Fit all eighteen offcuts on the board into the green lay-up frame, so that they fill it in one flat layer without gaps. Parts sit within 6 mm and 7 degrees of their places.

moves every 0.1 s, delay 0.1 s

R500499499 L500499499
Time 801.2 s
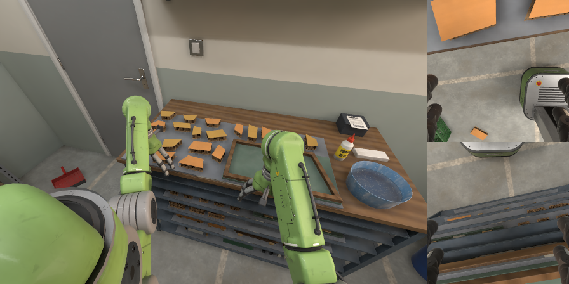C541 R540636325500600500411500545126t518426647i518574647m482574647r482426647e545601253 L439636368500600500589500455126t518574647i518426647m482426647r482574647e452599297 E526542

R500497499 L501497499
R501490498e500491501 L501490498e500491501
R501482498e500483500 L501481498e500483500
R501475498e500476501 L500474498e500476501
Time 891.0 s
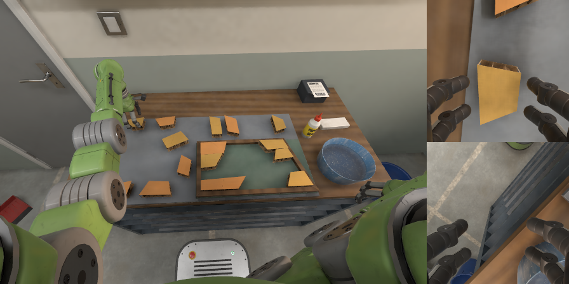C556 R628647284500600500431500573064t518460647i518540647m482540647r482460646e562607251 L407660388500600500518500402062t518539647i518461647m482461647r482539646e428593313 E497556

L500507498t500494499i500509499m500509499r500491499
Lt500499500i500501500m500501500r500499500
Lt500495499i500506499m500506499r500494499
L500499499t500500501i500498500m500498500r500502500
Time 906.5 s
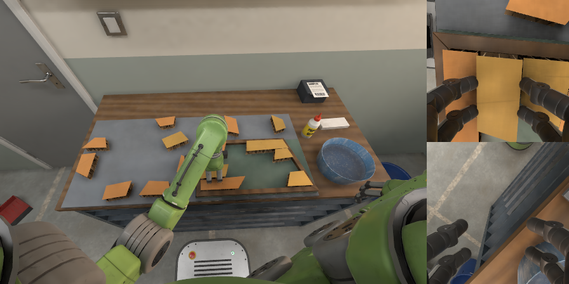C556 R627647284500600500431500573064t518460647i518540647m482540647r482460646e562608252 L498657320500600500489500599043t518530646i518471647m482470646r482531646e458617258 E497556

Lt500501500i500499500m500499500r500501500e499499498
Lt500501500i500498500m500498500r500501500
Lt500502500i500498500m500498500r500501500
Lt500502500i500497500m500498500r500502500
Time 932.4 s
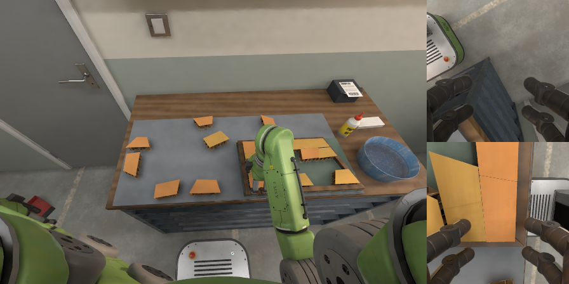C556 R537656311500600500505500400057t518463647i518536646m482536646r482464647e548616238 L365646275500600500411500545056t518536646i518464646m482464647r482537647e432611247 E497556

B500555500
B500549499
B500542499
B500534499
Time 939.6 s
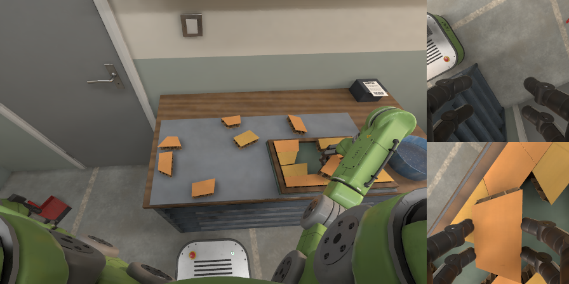C556 R619652321499600500446499584047t518468647i518532646m482532646r482467646e572613269 L365647275500600500411500545056t518536647i518464646m482464647r482537647e431612247 E497556

R548500490500535498500
R536499492500527499500
R522499495500516499500i500488498
R511499497500508499500
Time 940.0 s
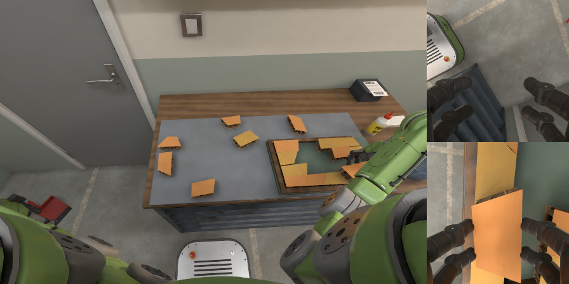C556 R637652318499600500489500599047t518468647i518532646m482532646r482467646e581613272 L365647275500600500411500545056t518536646i518464646m482464647r482537647e431612247 E497556

hold
R500499499501501499500
R499500499
hold
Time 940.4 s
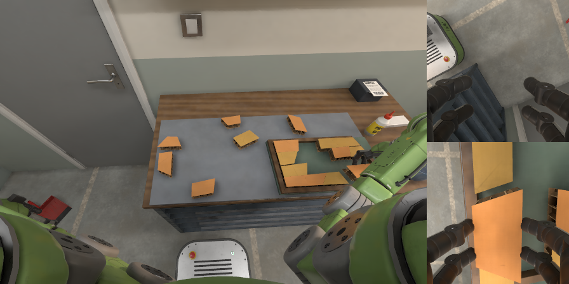C556 R639652318500600500493500600048t518468647i518532646m482532646r482467646e582613272 L365647275500600500411500545056t518536646i518464646m482464647r482537647e431612247 E497556

hold
hold
hold
R499499499
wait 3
R499502498
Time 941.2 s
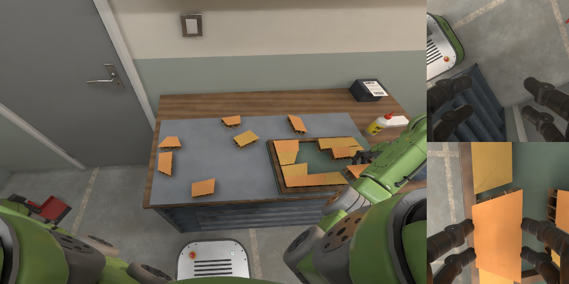C556 R639652318500600500493500600048t518468647i518532646m482532646r482467646e582613272 L365647275500600500411500545056t518536646i518464646m482464647r482537647e431612247 E497556

R498506498
R498513498
R499518499
R500519498
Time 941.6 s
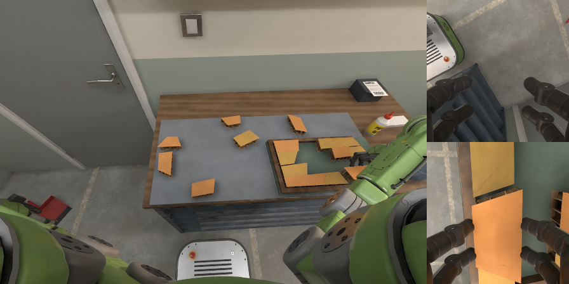C556 R639658317500600500493500600048t518468647i518532646m482532646r482467646e581617271 L365647275500600500411500545056t518536646i518464646m482464647r482537647e431612247 E497556

R500516498
R500510496
R499504495t500507498i500490498m500490498r500510498
R500501495t500502500i500497500m500497500r500504500
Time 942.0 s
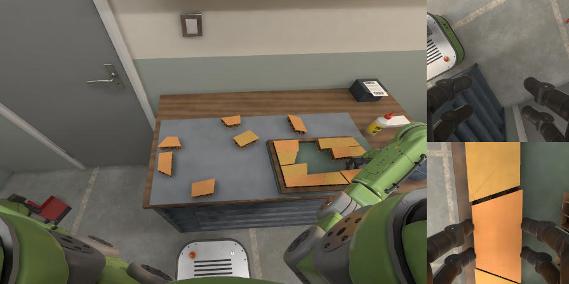C556 R639662316500600500493500600048t518468647i518532646m482532646r482467646e580619271 L365647275500600500411500545056t518536647i518464646m482464647r482537647e431612247 E497556

Rt500499500i500501500m500501500r500499500
Rt500498500i500501500r500498500
Rt500498500i500501500m500501500r500497500
Rt500497500i500501500m500501500r500497500
Rt500495500i500504500m500504500r500496500
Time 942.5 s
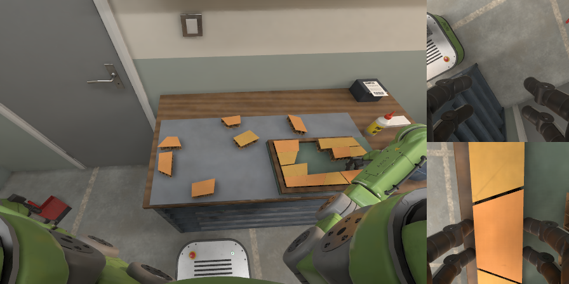C556 R639663316500600500493500600052t518466647i518535647m482536647r482465646e580620270 L365647274500600500411500545056t518536646i518464646m482464647r482537647e431612247 E497556

Ri500505500m500504500
Ri500503500
Rm500501500
hold
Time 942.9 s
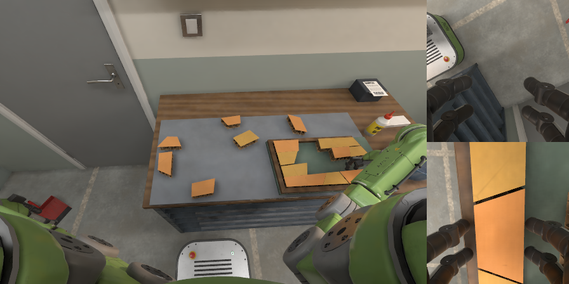C556 R639663316500600500493500600061t518462647i518539647m482539647r482462646e580620270 L365647275500600500411500545056t518536646i518464646m482464647r482537647e431612247 E497556

R499499499m500499500
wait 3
R500494499
R500488499t500497500i500502500m500502500r500497500
R498484499
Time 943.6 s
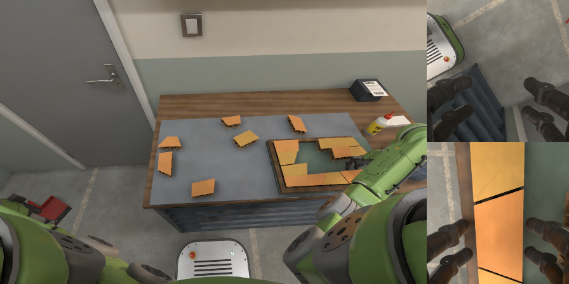C556 R639661316500600500493500600061t518462647i518539647m482539647r482462646e580619270 L365647275500600500411500545056t518536647i518464646m482464647r482537647e431612247 E497556

R494484500i500502500
R485489502
R474495504500499500500m500501500
R459499507
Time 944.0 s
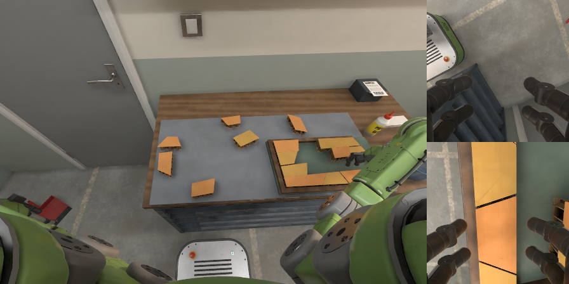C556 R633656317500600500493500600065t518459647i518540647m482540647r482459646e577617270 L365647275500600500411500545056t518536647i518464646m482464647r482537647e431612247 E497556

R446500510500499500500
R439500512499498500500
R436500512
R435500512500498501500
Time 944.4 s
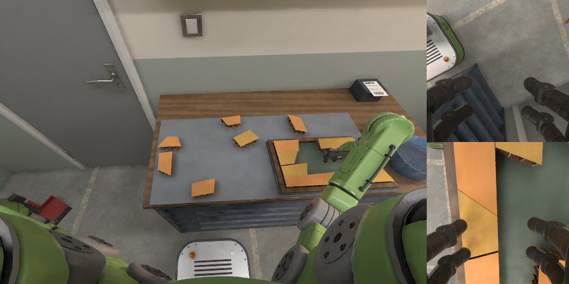C556 R609656322501600500490500600066t518459647i518541647m482541647r482459646e564620266 L365647275500600500411500545056t518536647i518464646m482464647r482537647e431612247 E497556

R435500512
R436500513500499502500
R436500513500498502500
R435500512
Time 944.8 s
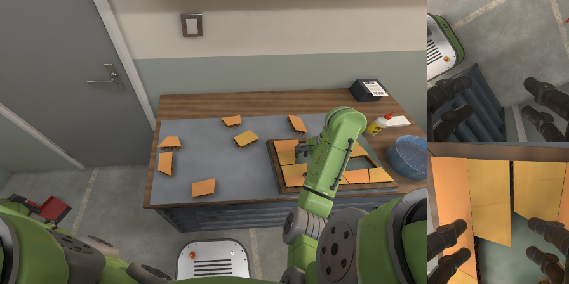C556 R582656328501600500488500599066t518459647i518541647m482541647r482459646e554622262 L365647275500600500411500545056t518536646i518464646m482464647r482537647e431612247 E497556

R435500511500498501500
R435500510
R435500507500499501500
R435500499500498501500
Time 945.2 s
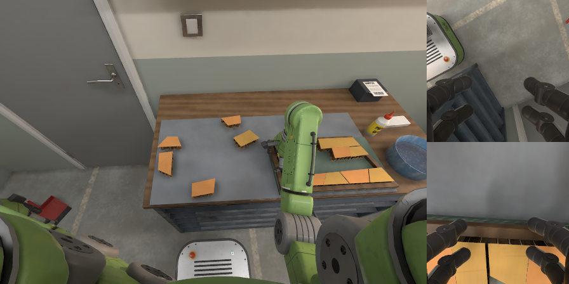C556 R555656333501600500486500599066t518459647i518541647m482541647r482459646e548621261 L365647275500600500411500545056t518536647i518464646m482464647r482537647e431612247 E497556

R436500489
R438500480500499502500
R439500474500499502500
R440500471500498501500
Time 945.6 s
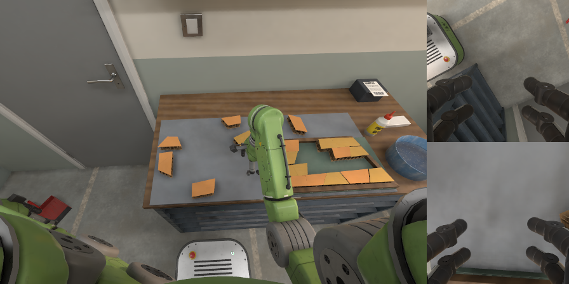C556 R529656326501600500484500599066t518459647i518541647m482541647r482459646e544621256 L365647275500600500411500545056t518536647i518464646m482464647r482537647e431612247 E497556

R441500471500498501500
R441500471
R442500472499499502500
R447500474499498502500
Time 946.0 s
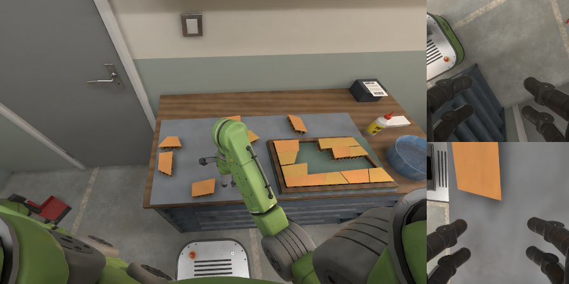C556 R504656315501600500482500598066t518459647i518541647m482541647r482459646e541621254 L365647275500600500411500545056t518536647i518464646m482464647r482537647e431612248 E497556

R456500478
R469502484500499501500
R481504490
R491505495
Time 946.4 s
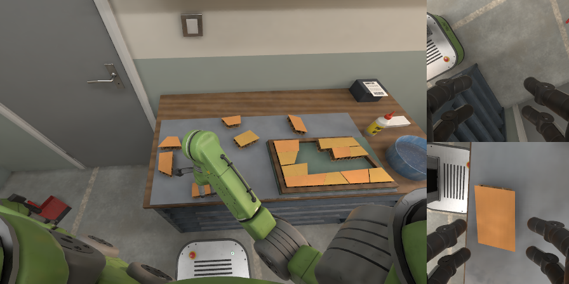C556 R491657308501600500480500598066t518459647i518541647m482541647r482459646e538622255 L365647275500600500411500545056t518536646i518464646m482464647r482537647e432612247 E497556

R498505498
hold
hold
hold
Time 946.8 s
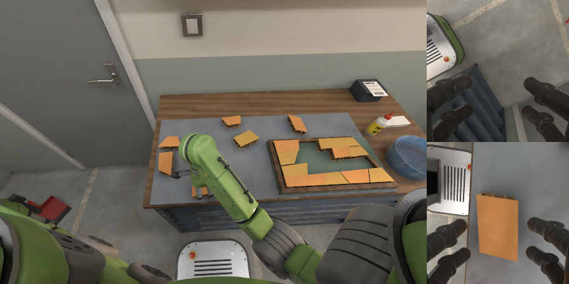C556 R489659308500600500480500598066t518459647i518541647m482541647r482459646e537624255 L365647275500600500411500545056t518536646i518464646m482464647r482537647e431612247 E497556

hold
hold
R501500500
R502500500
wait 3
R501504499
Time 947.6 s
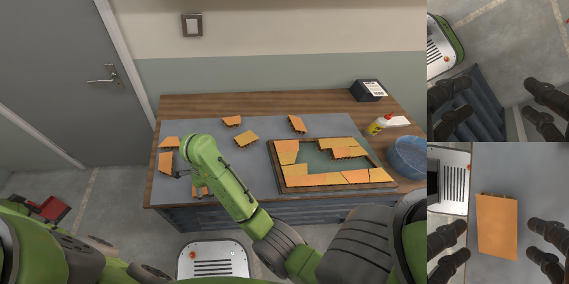C556 R489659308500600500480500598066t518459647i518541647m482541647r482459646e537624255 L365647275500600500411500545056t518536647i518464646m482464647r482537647e431612247 E497556

R502508499
R502513499e502506497
R501515499t500503500i500497500m500497500r500503500
R501512499i500496500m500496500r500504500
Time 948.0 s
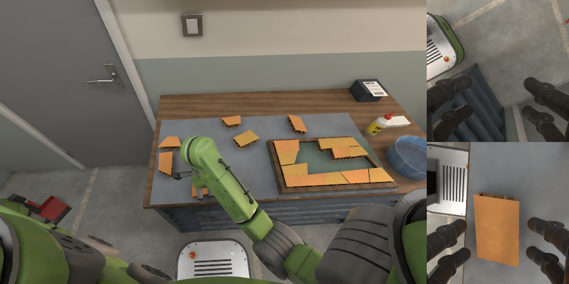C556 R489664308500600500480500598065t518459647i518540647m482540647r482460646e538627254 L365647275500600500411500545056t518536647i518464646m482464647r482537647e431612247 E497556

R501508499t500507499i500490499m500490499r500510499
Rt500501500i500499500m500499500r500501500
Rt500501500i500501500m500501500r500499500
Rt500499501r500497501
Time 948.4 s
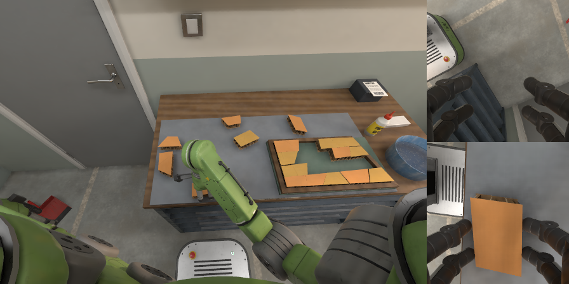C556 R489666308500600500480500598055t518464646i518535646m482535646r482465646e538628254 L365647275500600500411500545056t518536647i518464646m482464647r482537647e431612247 E497556

Rt500505500i500495500m500495500r500500501
R501500499i500495500m500495500
Rt500505500i500495500m500495500r500501500
Rt500501500i500499500m500499500
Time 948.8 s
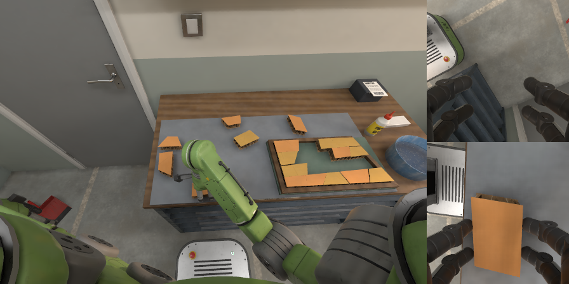C556 R489666308500600500480500598050t518467647i518533647m482533646r482465647e538628254 L365647275500600500411500545056t518536647i518464646m482464647r482537647e431612247 E497556

Rt500504499i500494499m500495499r500506499
Rt500508498i500489498m500489498r500512498
Rt500510498i500486497m500486497r500514497
Ri500486497
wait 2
R501493499
R501484499
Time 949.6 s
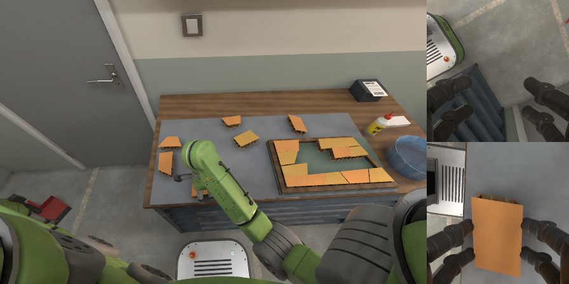C556 R489665308500600500480500598049t518468646i518532646m482532646r482466646e538628254 L365647275500600500411500545056t518536647i518464646m482464647r482537647e431612247 E497556

R502473499
R503466500500499500500
R509472503500494500500
R518485507500487500500
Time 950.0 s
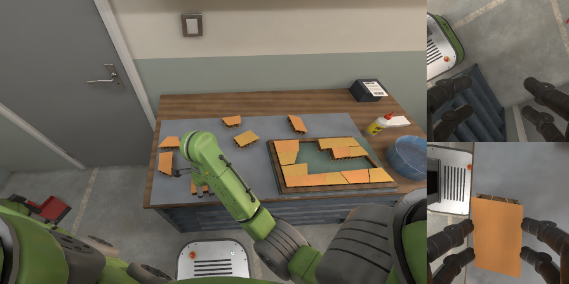C556 R491653308500600500477500597049t518468646i518532646m482532646r482466646e538619254 L365647275500600500411500545056t518536646i518464646m482464647r482537647e432612247 E497556

R532495514500476500500
R545498520500466500500
R555500524500459499500
R559500526500455499500e509492498
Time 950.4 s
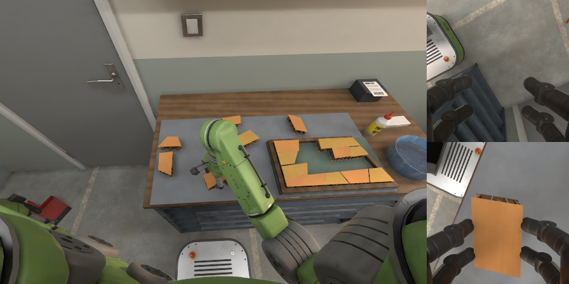C556 R508652316499600500437500577049t518468646i518532646m482532646r482466646e543615252 L365647275500600500411500545056t518536646i518464646m482464647r482537647e431612247 E497556

R561500527500453499500e506496504
R562500528501453499500e505498509
R562500528501453499500e505498513
R561500528501453499500e506498518
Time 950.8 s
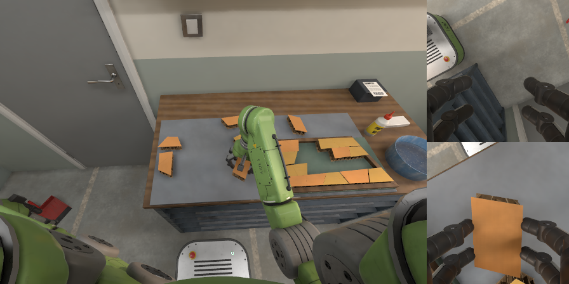C556 R533653328499600500402499521049t518468646i518532646m482532646r482466646e545614256 L365648275500600500411500545056t518536647i518464646m482464647r482537647e431613247 E497556

R562500526501452499500e508497521
R564499524501452499500e511497523
R564499523501453499500e514495524
R564500522501453499500
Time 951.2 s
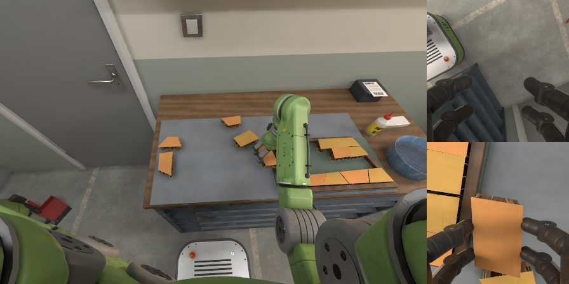C556 R559653338499600499411499454049t518468646i518532646m482532646r482466646e550612265 L365648275500600500411500545056t518536646i518464646m482464647r482537647e431613247 E497556

R564499522501453499500
R564499521501453498500
R563499521502453498500
R561499520501455499500
